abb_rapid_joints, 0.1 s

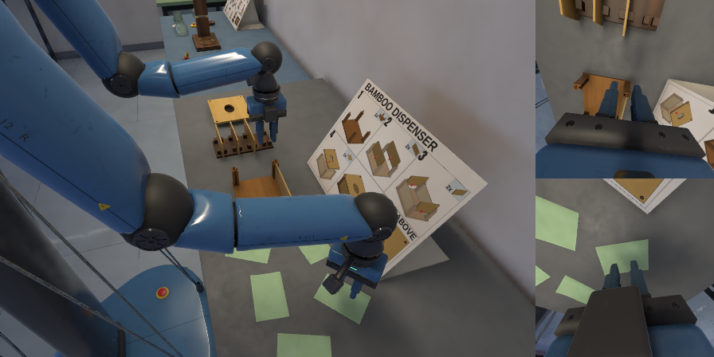R joints 11 17 67 0 -84 -50, 525 -301 51, 0 0 -100, 63 -78 0, 22. L joints -10 13 86 1 -99 -84, 511 138 126, 0 -1 -100, 100 -7 0, 26. Torso joints 797. Base. Camera 262 -542 657, 25 68 -69, 94 -35 0
T_ROB_R: MoveAbsJ [10.9,16.9,66.8,0.0,-83.7,-49.6], vmax, fine, tool0;
T_ROB_R: g_MoveTo 21.6;
T_ROB_L: MoveAbsJ [-10.0,13.0,86.1,0.6,-98.9,-84.0], vmax, fine, tool0;
T_ROB_L: g_MoveTo 25.8;
Set_torso [797.5];
Set_base [0.0,0.0,0.0];

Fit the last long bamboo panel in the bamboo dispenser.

T_ROB_L: MoveAbsJ [-3.5,11.7,87.0,0.0,-99.0,-90.2], vmax, fine, tool0;
